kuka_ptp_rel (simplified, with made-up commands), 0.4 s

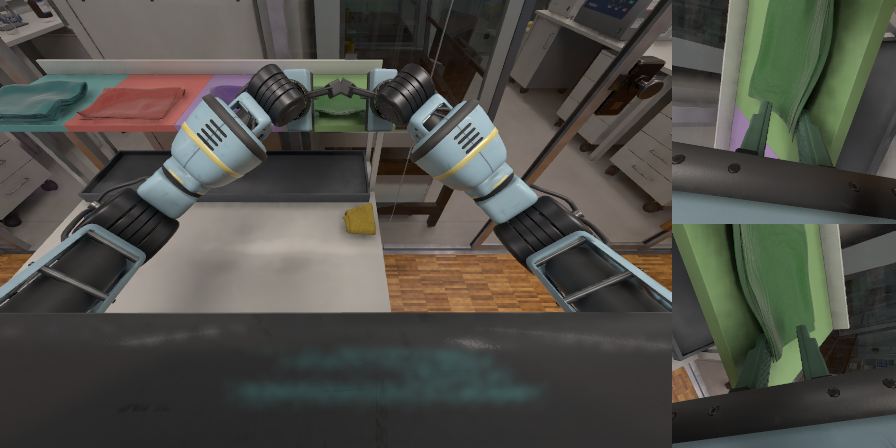R joints 70 16 -49 85 21 -66 -46, 675 -72 1158, 86 21 -47, 48 0 88, 28. L joints 73 15 -53 83 22 -65 -43, 675 53 1158, 86 -21 -47, -48 0 -88, 27. Torso joints 519. Base. Head 0 52. Camera 83 0 1437, 62 0 -78, 0 -100 0

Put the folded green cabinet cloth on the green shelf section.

R: PTP_REL {A1 -0.41, A2 0.45, A3 0.07, A4 1.62, A5 -0.17, A6 -0.94, A7 0.45}
R: GRIP(28.4)
L: PTP_REL {A1 -0.25, A2 0.43, A3 0.06, A4 1.62, A5 -0.12, A6 -1.07, A7 0.46}
L: GRIP(27.9)
